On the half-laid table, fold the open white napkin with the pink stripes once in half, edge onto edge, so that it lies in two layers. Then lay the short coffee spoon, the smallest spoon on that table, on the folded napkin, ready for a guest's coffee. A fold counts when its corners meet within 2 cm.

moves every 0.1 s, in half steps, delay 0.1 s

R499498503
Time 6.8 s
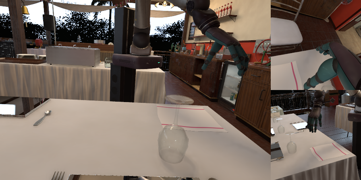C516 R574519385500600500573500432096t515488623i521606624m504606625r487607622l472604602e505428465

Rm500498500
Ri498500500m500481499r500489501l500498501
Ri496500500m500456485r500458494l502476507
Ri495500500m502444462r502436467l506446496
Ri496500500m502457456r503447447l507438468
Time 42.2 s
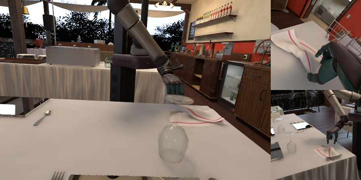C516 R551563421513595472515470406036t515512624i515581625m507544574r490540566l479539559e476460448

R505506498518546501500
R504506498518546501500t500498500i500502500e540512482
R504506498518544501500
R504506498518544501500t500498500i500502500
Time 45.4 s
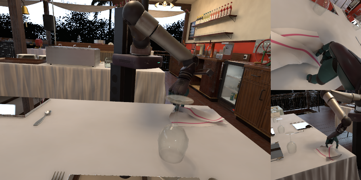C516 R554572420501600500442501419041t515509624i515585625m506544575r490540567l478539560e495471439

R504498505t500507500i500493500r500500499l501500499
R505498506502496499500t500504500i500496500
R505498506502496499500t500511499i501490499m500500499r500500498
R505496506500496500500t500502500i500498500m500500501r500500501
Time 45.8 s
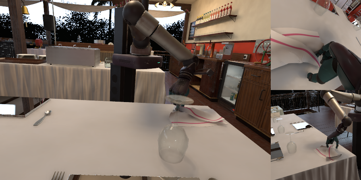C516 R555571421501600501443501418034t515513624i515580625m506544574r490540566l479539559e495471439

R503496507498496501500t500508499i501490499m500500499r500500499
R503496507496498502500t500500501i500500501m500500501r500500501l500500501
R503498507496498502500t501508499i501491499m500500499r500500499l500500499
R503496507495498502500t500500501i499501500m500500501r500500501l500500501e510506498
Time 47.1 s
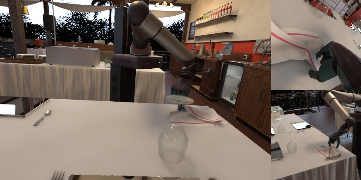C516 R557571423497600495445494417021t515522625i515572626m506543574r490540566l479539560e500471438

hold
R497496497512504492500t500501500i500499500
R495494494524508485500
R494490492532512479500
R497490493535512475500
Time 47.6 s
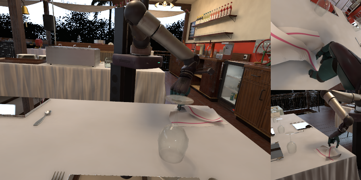C516 R557570423500600500444500417020t515522624i515571625m506543574r490540566l479539560e497471438

R500490496534514474500e428516511
R501490497534516474500e434524510
R501492497533516472500e437528511
R499492498531518473500t500501500i500499500e440530512
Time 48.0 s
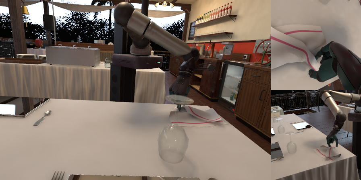C516 R557569423517596521439527426020t515523624i515571626m506543574r490540566l479539560e485473440

R499494498529518472500t500505499i500494499m500500498r500500498l500500499
R499496498525518473500t500504500i500496500m499500500r500500499l501500500
R499500498520514480500t500504499i500496499m500500499l500500499
R499502498512510488500t500502500i500497500m500500501r500500501l501500500
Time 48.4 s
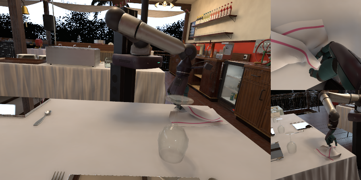C516 R558568422535588534438548439014t515526624i515567625m506543573r490540565l479539559e475478442

R500504500t500501500i500499500
R501504502t500503500i500496500m500500499r500500498l500500499
R498504501i500496500m500500501r499500500l500500501
R497504499t500503500r500500501
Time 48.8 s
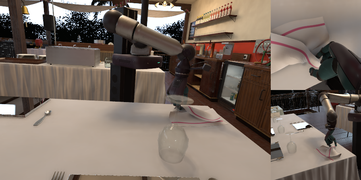C516 R558568422539585536438553443010t515529624i515565625m506543573r490540565l479539559e473480443

R495504498t499503500i500496500r500500501l500500501
R495504498i500496500
R495504498t499503500i500496500
R495502498t500503500i500496500
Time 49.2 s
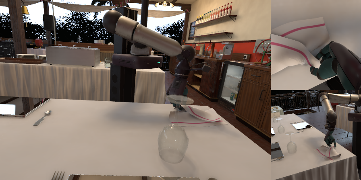C516 R558569422539585536438553443005t515532624i516560625m506543575r490540566l479539560e473481443

R495502498i500496500
R495502498t500503500i500496500
R496502500t500503500i500496500
Rt500503500i500495500
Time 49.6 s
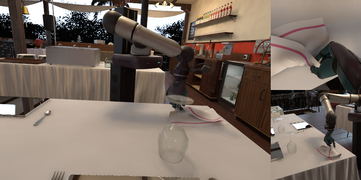C516 R557570421539585536438553442000t515534624i516556625m506543575r490540566l479539560e472481443

Rt500503501
Rt500504500i501495499
Rt500505500i501494498
Rt500507499
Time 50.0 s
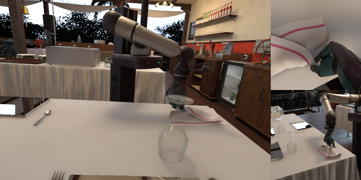C516 R557570421539585536438553442000t514537625i516552626m506543575r490540566l479539560e472481443

Rt501505500
Rt501507498m500500499l500500499
Rt501508497i501492497m500500497r500500497l501500497
hold
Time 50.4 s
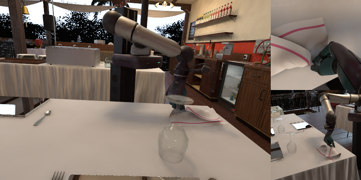C516 R557570421539585536438553443000t514538625i516553626m506543574r490540566l478539559e472481443

Rm500500497r500500497
Rm500500497r500500497l500500498
Rm500500497l500500498
Rm500500497r500501497l500500498
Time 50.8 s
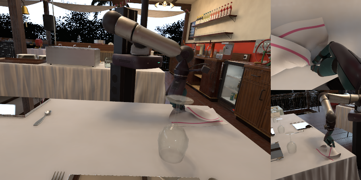C516 R557570421539585536438553443000t514537625i517552625m506543570r490540562l479539556e472481443

R498496501500498500500m500500497l500501498
R497486497500492500500
R494474492500484500500m500501498r500501499
R493466484500476500500
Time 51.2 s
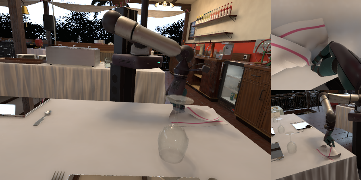C516 R557569421539585536438553442000t514537625i517552625m506543567r490541560l479540554e472481443

R490464474500470500500
R489470466502466499500
R488476459501462497500
R486482456501460497500
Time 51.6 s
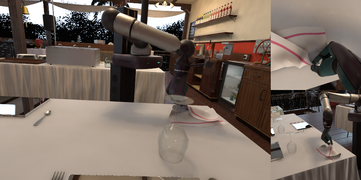C516 R555564417532585542448553433000t514537625i517552625m506544566r490541559l479540554e471479444

R486484454501458497500e499514498
R487488451502458499500e503516497
R488494450502458499500e509524491
R488498450502458499500e515522489
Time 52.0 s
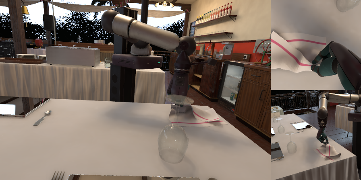C516 R552561408521584551468555423000t514537625i517552625m506544566r490541559l479540554e471480444

R488502450504458498500
R489504452504458498500
R491504456504462498500
R496502471502474499500
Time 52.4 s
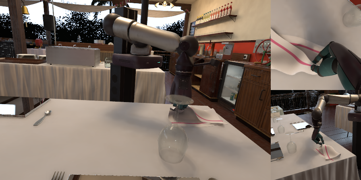C516 R550562400509582556488557419000t514537625i516552625m506544566r490541559l479540554e473484442

hold
R498498496
hold
hold
hold
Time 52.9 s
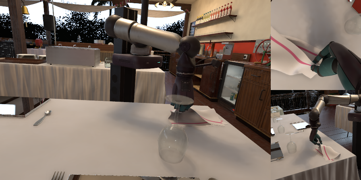C516 R549562397504582557495557418000t514537625i516552625m506544566r490541559l479540554e475486441

hold
hold
hold
R498500501500498500500
R494506492503496501500
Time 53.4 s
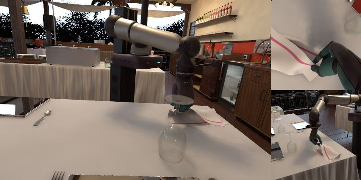C516 R549562397504582557495557418000t514537625i516552625m506544566r490541559l479540554e475486441

R492512482503494501500
R491518476504492500500
R493520475504490500500
R496522476504490500500
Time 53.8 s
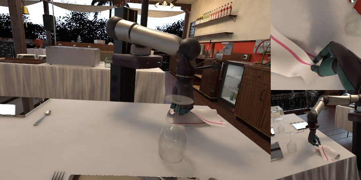C516 R548564394502581559498559419000t514537625i516552625m506544566r490541559l479540554e477487441

R500524480504490500500
R503524483502492499500
R503524488502492499500
R503514492
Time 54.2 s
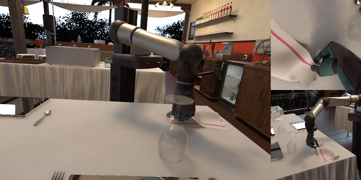C516 R547569390498579561502561421000t514537625i516552625m506544566r490541559l479540554e480491439

R503508497
hold
hold
hold
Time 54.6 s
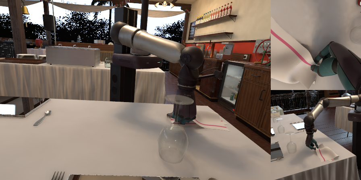C516 R548570389497579561504561421000t514537625i516552625m506544566r490541559l479540554e482492438

R500496504500488500500
R502492505500476500500
R504490509500466500500
R504490509500462500500
R505490511500462500500
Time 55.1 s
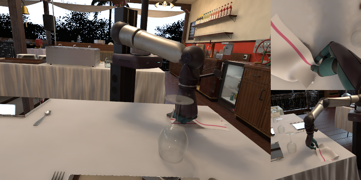C516 R548570389493579561510561422000t514537625i516552625m506544566r490541559l479540554e483492438

R504490509500462500500
R505492511500462500500
R504494509500462500500
R502494510500462500500
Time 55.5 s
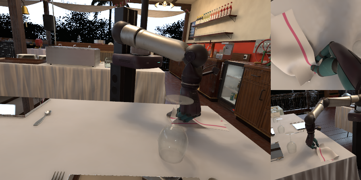C516 R548568390478579557529562427000t514537625i516552626m506544566r490541559l479540554e484492438

R502494510498462501500
R503494512498462501500
R505496511500464500500
R503496507500474500500
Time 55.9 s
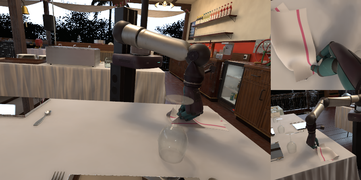C516 R548568391465579551544561435000t514537625i516552626m506544566r490541559l479540554e485491438

hold
hold
hold
hold
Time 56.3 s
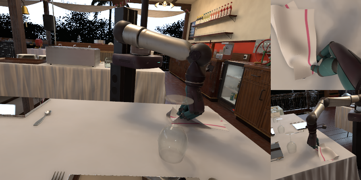C516 R548567392460579547551561440000t514537625i516552626m506544566r490541559l479540554e485491438

R498500501500502500500
R491500495500512500500
R484500490500524500500
R478500486500534500500
R475500483500538500500
